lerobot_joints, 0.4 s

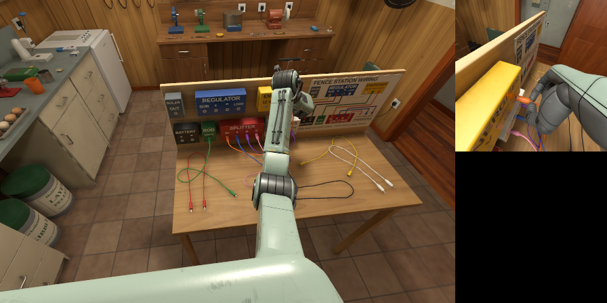R joints -72 54 67 -24 -89 75, 391 744 259, -8 42 -90, 100 0 -8, 0, tips 21 44 128, 25 65 130, 8 54 76, -14 52 68. Torso joints 673. Base. Head 83 48. Camera 40 77 792, 8 66 -74, 99 -12 0
{"j1.pos": -72.0, "j2.pos": 54.4, "j3.pos": 67.1, "j4.pos": -24.2, "j5.pos": -89.4, "j6.pos": 74.8, "grip.pos": 0, "thumb_x.pos": 21.0, "thumb_y.pos": 43.9, "thumb_z.pos": 128.5, "index_x.pos": 24.9, "index_y.pos": 64.6, "index_z.pos": 130.1, "middle_x.pos": 8.5, "middle_y.pos": 54.5, "middle_z.pos": 75.5, "ring_x.pos": -13.5, "ring_y.pos": 51.7, "ring_z.pos": 67.6, "t1.pos": 672.9, "forward.pos": 0.0, "left.pos": 0.0, "turn_left.pos": 0.0, "pan.pos": 83.2, "tilt.pos": 48.0}

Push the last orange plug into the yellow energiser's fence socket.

{"j1.pos": -72.1, "j2.pos": 54.0, "j3.pos": 68.1, "j4.pos": -24.1, "j5.pos": -90.0, "j6.pos": 74.3, "grip.pos": 0, "thumb_x.pos": 23.9, "thumb_y.pos": 54.6, "thumb_z.pos": 122.9, "index_x.pos": 26.9, "index_y.pos": 55.3, "index_z.pos": 125.1, "middle_x.pos": 8.5, "middle_y.pos": 53.7, "middle_z.pos": 76.2, "ring_x.pos": -13.5, "ring_y.pos": 50.8, "ring_z.pos": 68.2, "t1.pos": 673.0, "forward.pos": 0.0, "left.pos": 0.0, "turn_left.pos": 0.0, "pan.pos": 83.2, "tilt.pos": 48.0}
